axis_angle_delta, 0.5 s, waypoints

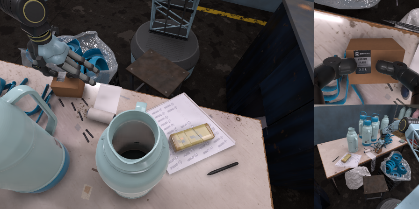R 858 -350 678, -1 1 -100, -16 99 1, 29, tips 0 -28 159, 30 124 157, 0 25 160, -30 124 158. Camera 1231 33 1237, -52 0 -85, -19 97 12

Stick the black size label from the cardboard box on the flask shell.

position: -0.1 1.0 -0.1; rotation: -0.02 0.00 -1.00 7.2; gripper: 2.6; thumb: 0.0 0.3 -0.2; index: 0.0 0.0 0.0; middle: 0.0 0.0 0.0; ring: 0.0 0.1 -0.1
